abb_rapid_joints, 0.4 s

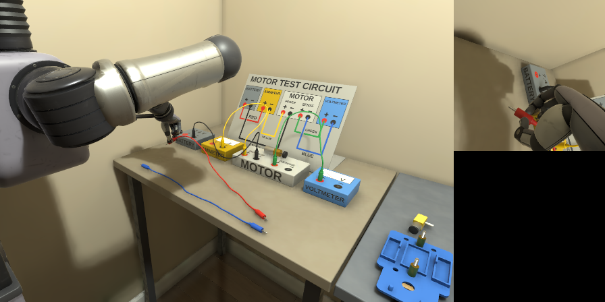R joints 104 14 66 110 54 61 -103, 457 101 71, 8 -14 -99, 86 51 0, 2, tips 15 27 90, 16 46 92, 6 38 53, -8 36 47. Torso joints 733. Base. Camera -87 -581 404, 71 58 -39, 64 -77 1
MoveAbsJ [104.1,14.5,65.7,110.0,54.3,60.9,-103.4], vmax, fine, tool0;
g_MoveTo 2.4;
Set_thumb [15.4,27.1,90.3];
Set_index [15.5,46.2,91.9];
Set_middle [5.7,38.0,52.8];
Set_ring [-8.3,35.8,46.6];
Set_torso [733.0];
Set_base [0.0,0.0,0.0];

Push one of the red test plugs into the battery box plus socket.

MoveAbsJ [106.6,3.4,63.6,99.4,53.6,60.8,-119.0], vmax, fine, tool0;
g_MoveTo 0.0;
Set_thumb [16.5,40.9,83.1];
Set_index [18.7,32.2,82.4];
Set_middle [5.7,38.1,52.7];
Set_ring [-8.2,35.4,46.9];
Set_base [0.0,0.1,0.0];
